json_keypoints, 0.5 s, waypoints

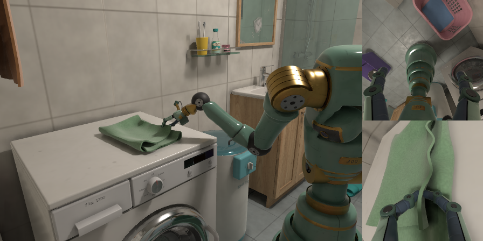R -192 -534 895, -9 -81 -57, -71 46 -54, 1, tips 0 -7 95, 0 5 95. L 357 -3 1022, 0 0 -100, 0 -100 0, 83, tips 0 50 96, 0 -49 97. Camera 711 -394 1204, -95 -8 -30, -7 100 -3
{"right": {"points": [-180.5, -436.6, 964.0, -184.6, -539.1, 900.8, -199.3, -529.5, 889.7], "thumb": [0.0, -6.9, 95.1], "index": [0.0, 4.8, 94.8]}, "left": {"points": [357.7, -3.5, 1141.7, 357.5, -54.9, 1021.6, 357.5, 48.3, 1021.8], "thumb": [0.0, 49.7, 96.4], "index": [0.0, -49.3, 96.7]}}

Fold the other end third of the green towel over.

{"right": {"points": [-166.2, -428.3, 977.7, -171.5, -531.5, 915.9, -185.1, -522.1, 904.7], "thumb": [0.0, 17.0, 77.2], "index": [0.0, -26.3, 65.8]}, "left": {"points": [357.6, -3.3, 1141.7, 357.5, -54.7, 1021.6, 357.5, 48.5, 1021.7]}}
